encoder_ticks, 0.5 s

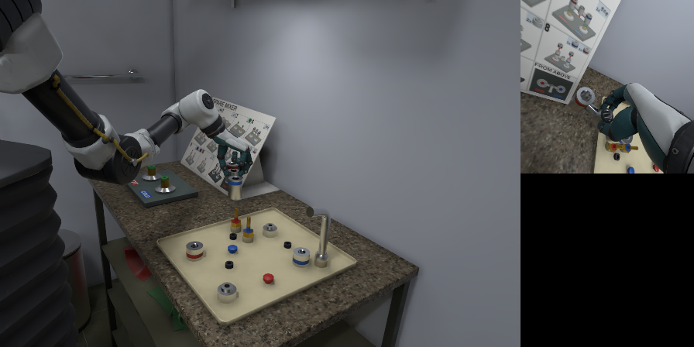R joints 34 -2 66 -32 -79 56, 596 -298 135, 0 0 -100, 58 -81 0, 23, tips 15 28 124, 25 65 125, 6 66 125, -10 43 56, -22 42 51. Torso joints 460. Base. Camera -346 -624 512, 90 23 -36, 27 -96 5
2439,2027,2800,1685,1154,2681,23,15,28,124,25,65,125,6,66,125,-10,43,56,-22,42,51,460,0,0,2048

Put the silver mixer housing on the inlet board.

2440,2026,2801,1685,1152,2679,8,18,54,114,22,51,121,5,54,120,-10,43,56,-21,41,52,460,0,0,2091
